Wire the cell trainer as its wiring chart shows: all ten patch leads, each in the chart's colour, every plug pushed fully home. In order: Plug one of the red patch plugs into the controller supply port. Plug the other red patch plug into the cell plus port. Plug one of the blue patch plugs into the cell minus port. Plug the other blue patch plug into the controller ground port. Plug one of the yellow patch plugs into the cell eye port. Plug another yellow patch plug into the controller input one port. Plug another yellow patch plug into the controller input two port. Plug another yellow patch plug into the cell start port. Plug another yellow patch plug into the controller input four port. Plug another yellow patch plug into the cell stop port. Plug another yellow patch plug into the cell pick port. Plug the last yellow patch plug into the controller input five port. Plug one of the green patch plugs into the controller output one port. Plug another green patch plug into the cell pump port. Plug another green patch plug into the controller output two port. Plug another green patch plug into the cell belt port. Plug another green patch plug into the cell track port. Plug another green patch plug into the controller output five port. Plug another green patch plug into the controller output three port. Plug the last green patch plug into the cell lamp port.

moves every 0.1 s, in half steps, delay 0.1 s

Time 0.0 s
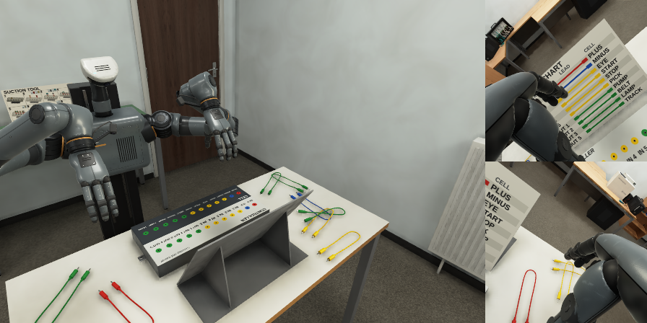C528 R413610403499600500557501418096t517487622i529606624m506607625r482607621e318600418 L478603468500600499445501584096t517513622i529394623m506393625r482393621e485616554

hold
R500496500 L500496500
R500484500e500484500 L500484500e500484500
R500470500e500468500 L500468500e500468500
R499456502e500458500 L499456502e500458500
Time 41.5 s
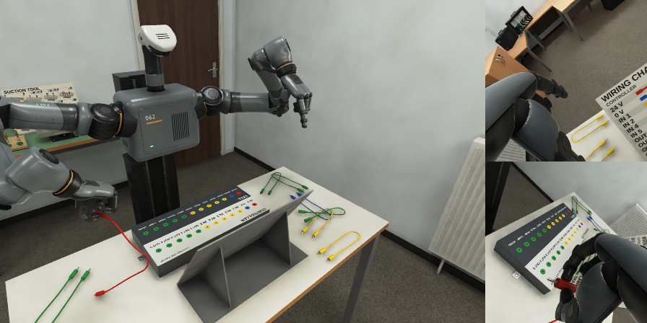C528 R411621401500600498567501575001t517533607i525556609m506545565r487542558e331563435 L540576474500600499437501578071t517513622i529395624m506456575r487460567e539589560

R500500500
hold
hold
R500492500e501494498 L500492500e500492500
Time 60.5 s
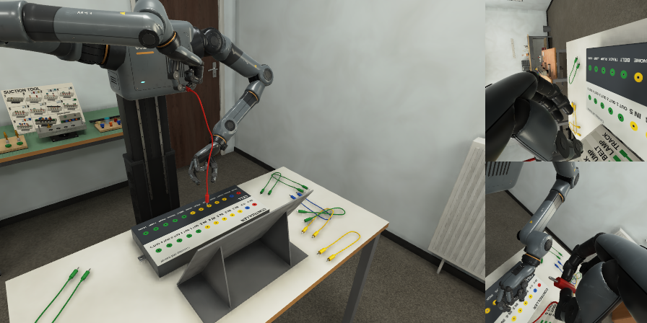C528 R461552461500600499567500575001t518533607i525556609m506545565r487542558e364508413 L470637475518567428597499523036t517479624i526427625m506427625r487459567e521566583

L504510470496500502500
Rt501503499i500496498 L506512464496500502500
L506510459496500502500
L505506461496500502500
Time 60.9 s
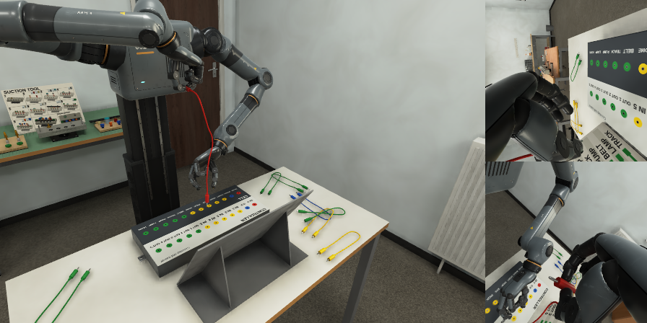C528 R461552461500600499567501575001t518533607i525556609m506545565r487542558e364508413 L471639469517566427597501523036t517479624i526427625m506427625r487459567e520570579

L508502460496500502500
L510500461496500502500
L509500466
L508500472
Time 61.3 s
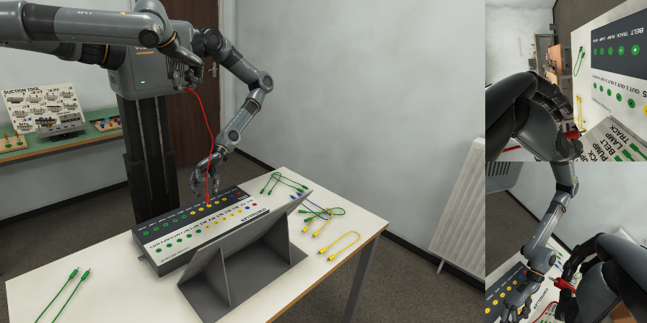C528 R461552461500600499567501575001t518533608i525556609m506545565r487542558e364508413 L473640460516564425597504523036t517479624i526427625m506427625r487459567e521573572

L505500477
L502500485
L502500492
hold
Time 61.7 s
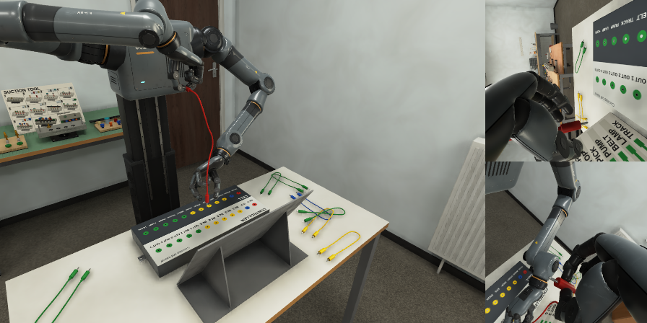C528 R461552461500600499567500575001t518533608i525556609m506545565r487542558e364508413 L474640455516564425597504523036t517479624i526427625m506427625r487459567e522573567

hold
hold
hold
hold
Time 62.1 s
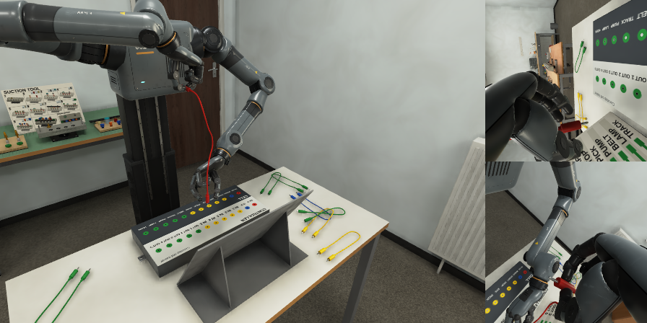C528 R461552461500600499567500575001t518533608i525556609m506545565r487542558e364508413 L474640454515564425597504523036t517479624i526427625m506427625r487459567e522573567

hold
hold
hold
hold
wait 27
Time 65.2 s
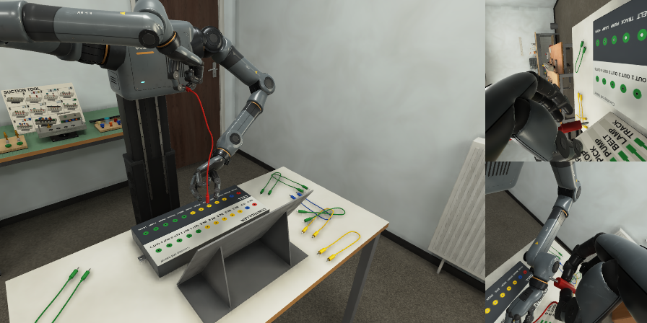C528 R461552461500600499567500575001t518533608i525556609m506545565r487542558e364508413 L474640454515564425597504523036t517479624i526427625m506427625r487459567e522573567

hold
hold
hold
hold
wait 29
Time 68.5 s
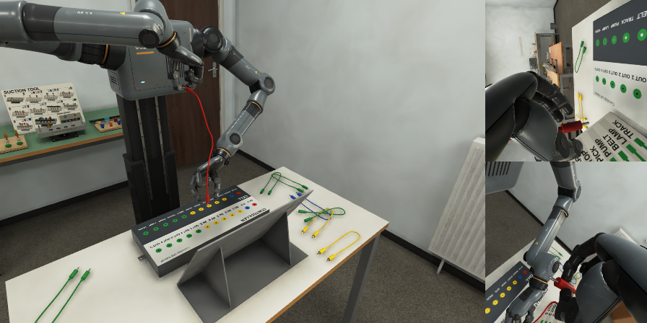C528 R461552461500600499567500575001t518533608i525556609m506545565r487542558e364508413 L474640454515564425597504523036t517479624i526427625m506427625r487459567e522573567

hold
hold
hold
hold
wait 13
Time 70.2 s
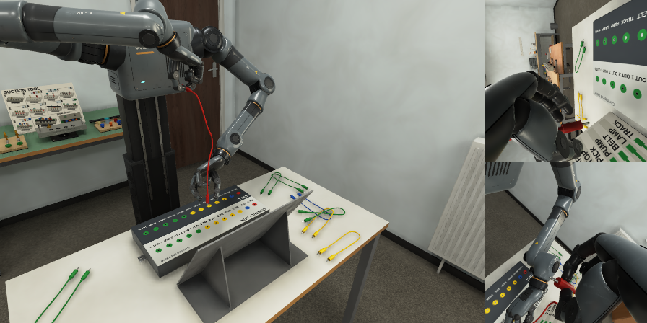C528 R461552461500600499567500575001t518533608i525556609m506545565r487542558e364508413 L474640454515564425597504523036t517479624i526427625m506427625r487459567e522573567

hold
hold
hold
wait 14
Lt500494500i500505500m500505500
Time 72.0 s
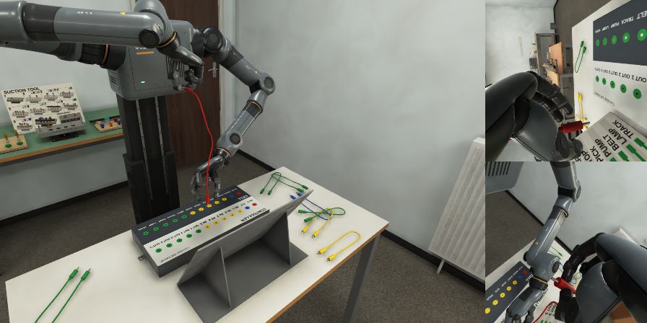C528 R461552461500600499567500575001t518533608i525556609m506545565r487542558e364508413 L474640454515564425597504523036t517479624i526427625m506427625r487459567e522573567

hold
Lt500495500i500505500m500506500
Lt500495500i500505500m500506500
Li500505500m500506500
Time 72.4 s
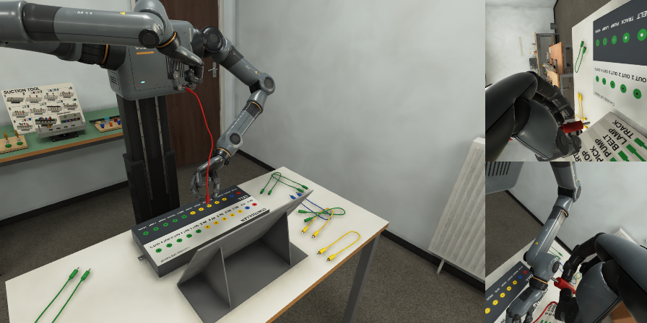C528 R461552461500600499567500575001t518533608i525556609m506545565r487542558e364508413 L474640454516564425597504523025t517474624i525432625m506433625r487459567e522573567

Lt500496500i500505500m500506500
Lt500496500i500505500m500506500
Lt500495500i500505500m500506500
Lt500495500i500505500m500506500
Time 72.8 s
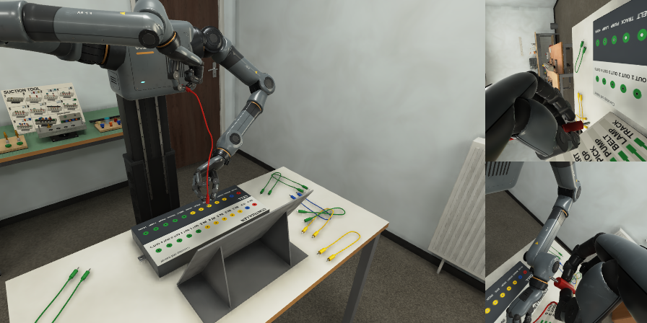C528 R461552461500600499567500575001t518533608i525556609m506545565r487542558e364508413 L474640454515564425597504523013t517469624i525438625m506440625r487459567e522573567

Lt500495500i500505500m500506500
Lt499500500i499505500m500501499
Lt500497499i500502500m500503499
Lt500491498i500503499m500505498r500500499
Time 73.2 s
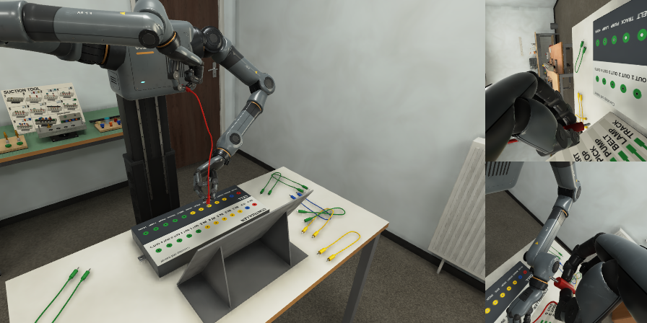C528 R461552461500600499567500575001t518533608i525556609m506545565r487542558e364508413 L474640454516564425597504523008t517468624i524443625m506443625r487459567e522573567

Lt501487497i500505498m500507498r500500497
Lt501487496m500507497
Lr500500497
Lm500507497r500500497
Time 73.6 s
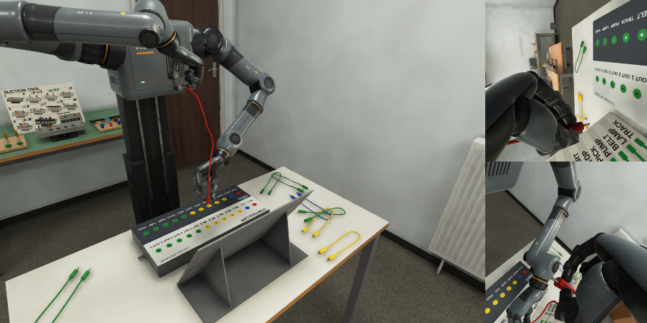C528 R461552461500600499567500575001t518533608i525556609m506545565r487542558e364508413 L474640454516564425597504523005t517466624i524443625m506444626r487459564e522573567

Lr500500497
hold
Lr500500497
hold
hold
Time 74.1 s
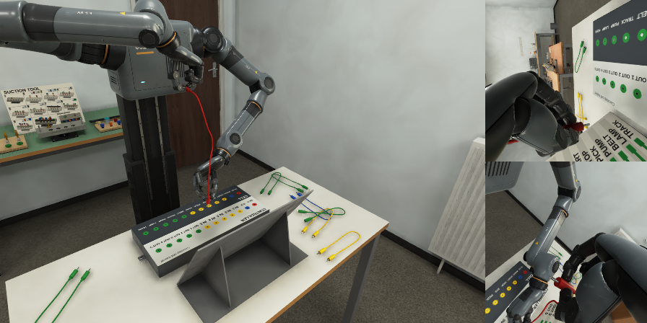C528 R461552461500600499567500575001t518533608i525556609m506545565r487542558e364508413 L474640454516564425597504523005t517466624i524443625m506445626r487459561e522573567

Lr500499498
hold
hold
Lr500499499
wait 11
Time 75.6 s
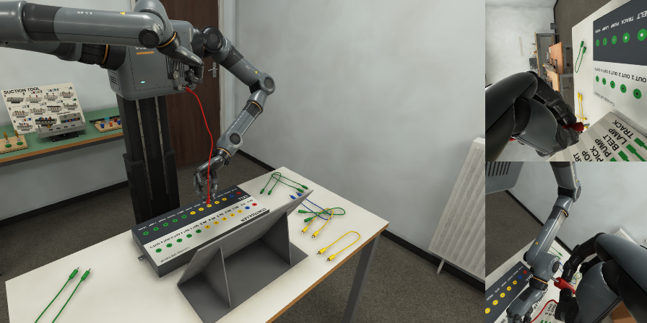C528 R461552461500600499567500575001t518533608i525556609m506545565r487542558e364508413 L474640454515564425597504523005t517466624i524443625m506445626r486458557e522573567

hold
hold
hold
hold
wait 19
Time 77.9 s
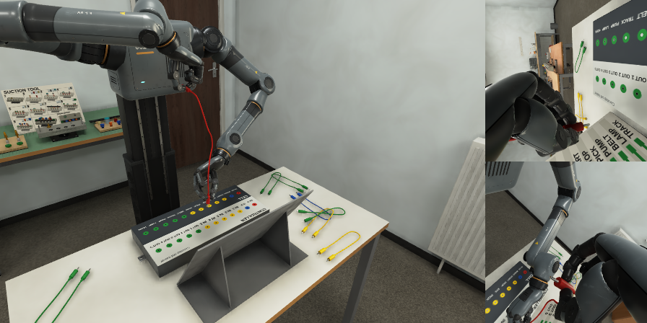C528 R461552461500600499567500575001t518533608i525556609m506545565r487542558e364508413 L474640454516564425597504523005t517466624i524443625m506445626r486458557e522573567

hold
hold
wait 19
Rt500503499
Rt500502499i500497498
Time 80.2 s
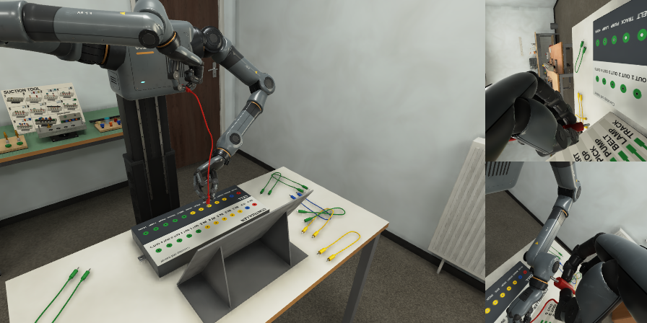C528 R461552461500600499567500575001t518533608i525556609m506545565r487542558e364508413 L474640454516564425597504523005t517466624i524443625m506445626r486458557e522573567

Rm500499502r500499501
Rr500499502
Ri500498499m500500502
Rr500500502
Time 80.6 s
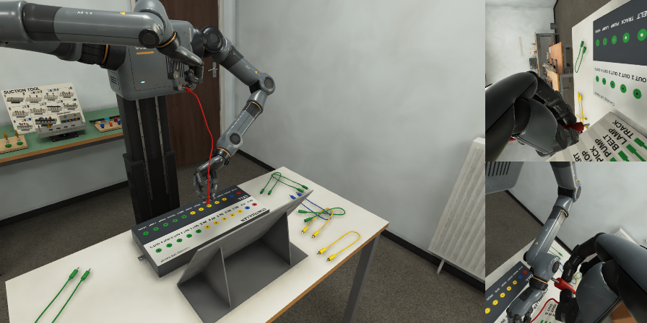C528 R461552461500600499567500575001t517533608i525556609m506544567r487542559e364508413 L474640454515564425597504523005t517466624i524443625m506445626r486458557e522573567

hold
B495500500
B482500500
B466500500
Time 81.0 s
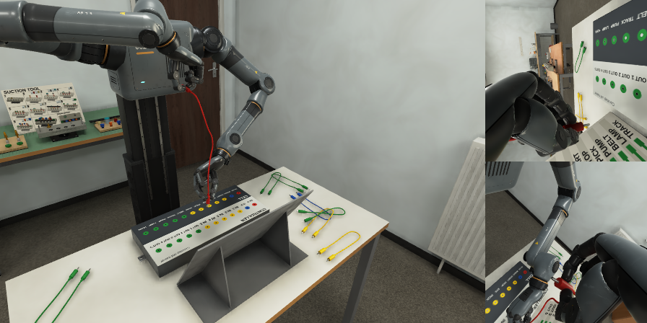C528 R461552461500600499567500575001t517533608i525556609m506544568r487542561e364508413 L474640455515564425597504523005t517466624i524443625m506445626r486458557e521573568

B454500500
B451500500
B454500500
B464500500
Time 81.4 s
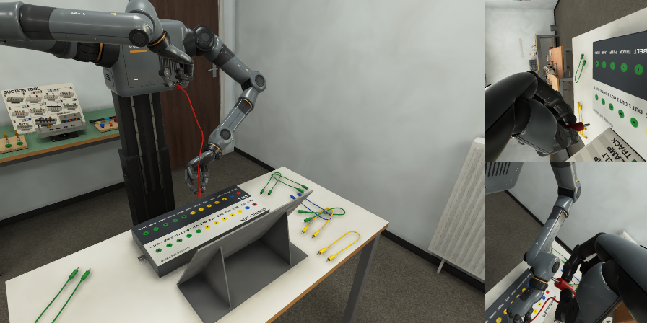C528 R449552475500600499567500575001t517533608i525556609m506544568r487542561e353508427 L462640468515564425597504523005t517466624i524443625m506445626r486458557e510573581

L508504491500500500500 B480500500
hold
hold
hold
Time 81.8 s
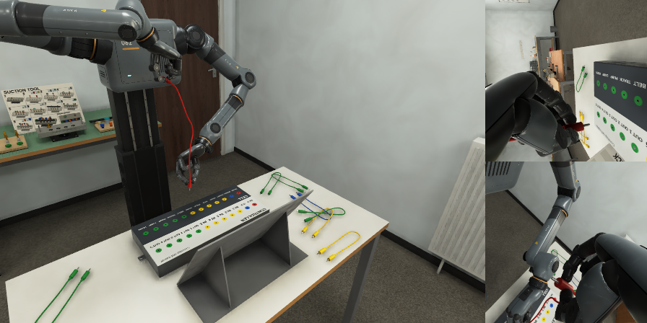C528 R442551484501600498567501575001t517533608i525556609m506544568r487542561e346507435 L455639477516563424597503523005t517466624i524443625m506445626r486458557e503573589

hold
hold
hold
hold
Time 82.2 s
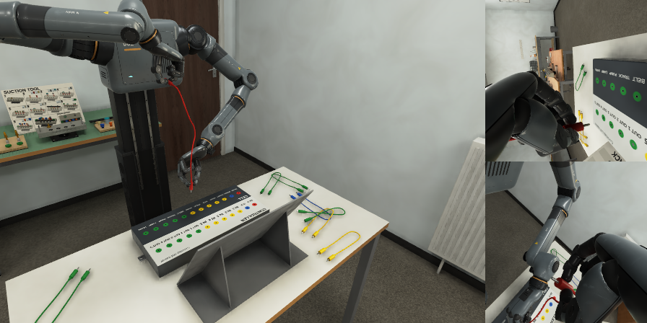C528 R443552482500600499567500575001t517533608i525556609m506544568r487542561e346508434 L456640476516564425597504523005t517466624i524443625m506445626r486458557e504573589

hold
hold
hold
hold
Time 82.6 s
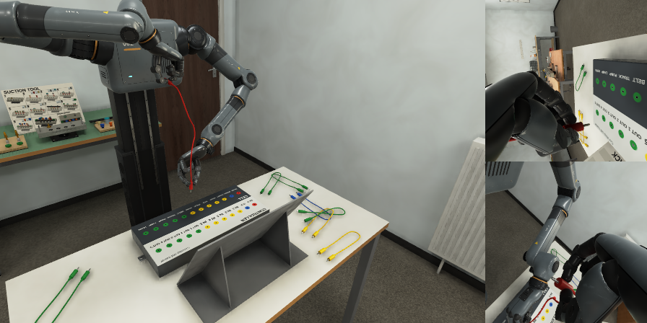C528 R443552482500600499567500575001t517533608i525556609m506544568r487542561e346508434 L456640476516564425597504523005t517466624i524443625m506445626r486458557e503573589

hold
hold
hold
hold
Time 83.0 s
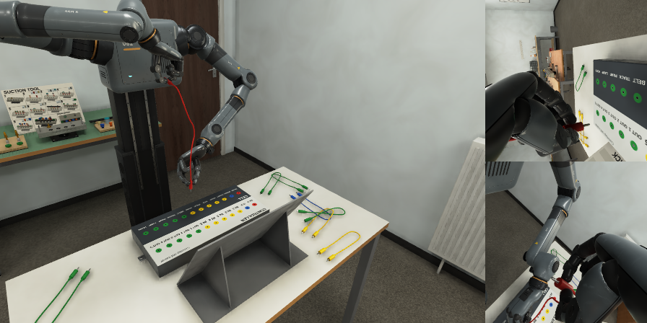C528 R443552483501600499567500575001t517533608i525556609m506544568r487542561e346508434 L456640476516564425597503523005t517466624i524443625m506445626r486458557e503573589

hold
hold
hold
hold
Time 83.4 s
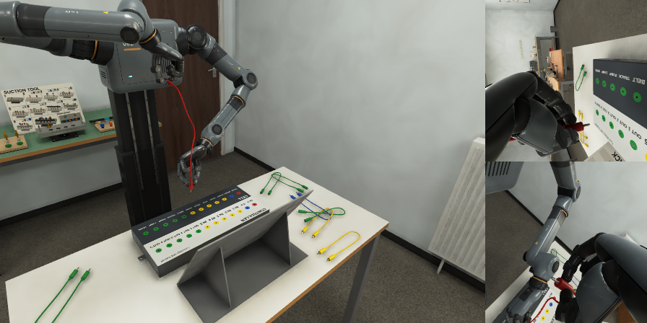C528 R443552482500600499567500575001t517533608i525556609m506544568r487542561e346508434 L456640476516564425597504523005t517466624i524443625m506445626r486458557e503573589

hold
hold
hold
hold
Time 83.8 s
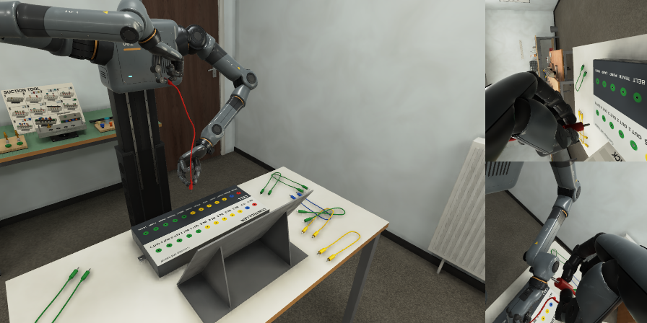C528 R443552482500600499567500575001t517533608i525556609m506544568r487542561e346508434 L456640476516564425597504523005t517466624i524443625m506445626r486458557e503573589

hold
hold
hold
hold
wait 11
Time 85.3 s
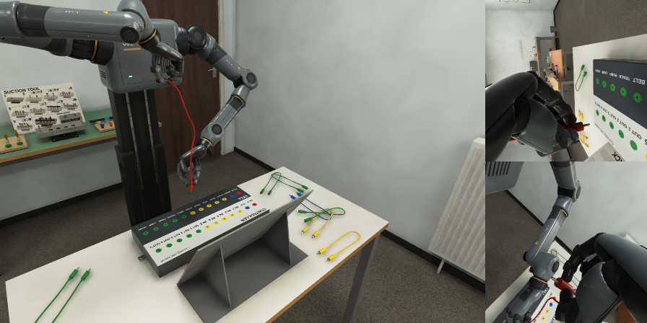C528 R443552482500600499567500575001t517533608i525556609m506544568r487542561e346508434 L456640476516564425597504523005t517466624i524443625m506445626r486458557e503573589

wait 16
R499506483498500499500 L507494507
R498514461498500496500 L516488512
R499524445498498496500 L526482516
R500530434496498495500 L530476516501500498500
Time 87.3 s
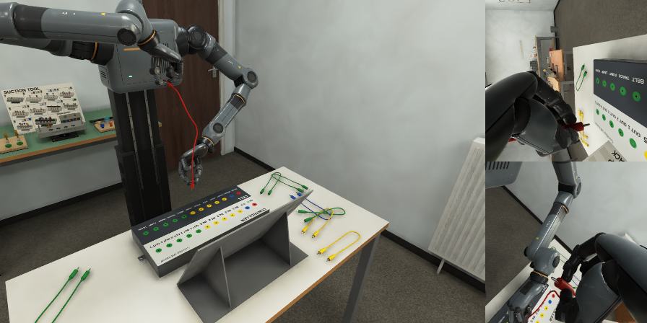C528 R443553479502600498567500575001t517533608i525556609m506544568r487542561e344508435 L458639478516564425597504523005t517466624i524443625m506445626r486458557e504572590

R504536432494498494500 L533474515
R507540431494498494500 L534472514503500499500
R509542435494498494500 L531472514
R512546439495498492500 L531472514
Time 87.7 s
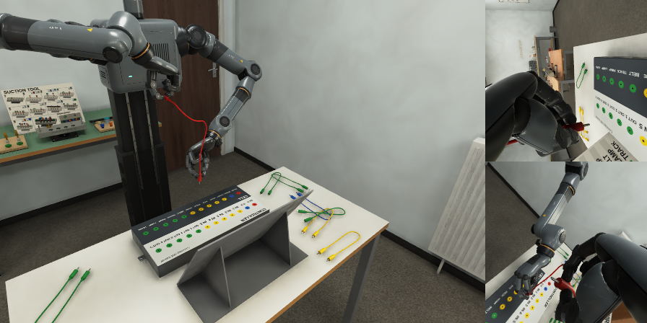C528 R444561464506600495565500576001t517533608i525556609m506544568r487542561e341512435 L465633481516565425597502523005t517466624i524443625m506445626r486458557e509563594

R516550444494498491500 L529472513
R518552448493500493500 L526470511501500498500
R519556453492498490500 L526466511
R522558457491498488500 L524464510
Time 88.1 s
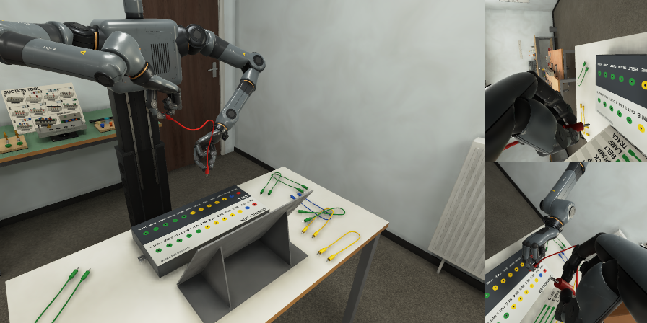C528 R447572451511599491564500577001t517533608i525556609m506544568r487542561e342518434 L471627484517565426597502523005t517466624i524443625m506445626r486458557e512555596

R525560466490496487500t502503499m500500501 L522462506
R526562474486496484500 L520462505503500499500
R529564480487496483500t502504498i500497498m500500499r500500499 L518462502
R529566483487496483500t501505498i499496498 L518460502
